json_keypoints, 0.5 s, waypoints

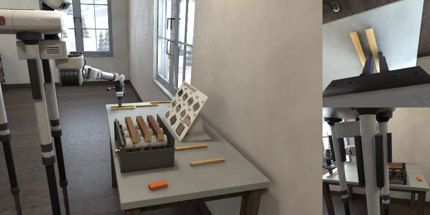R 533 605 781, 0 0 -100, 1 100 0, 15. Base. Camera 353 -1339 1424, 24 92 -32, 97 -25 2
{"arm": {"points": [533.1, 604.8, 900.5, 532.7, 587.5, 780.5, 533.2, 622.2, 780.6]}, "base": [0.0, 0.0, 0.000]}

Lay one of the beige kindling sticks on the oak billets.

{"arm": {"points": [538.3, 525.2, 967.6, 533.4, 512.4, 847.7, 543.2, 536.9, 847.5]}, "base": [0.1, -0.1, 0.000]}
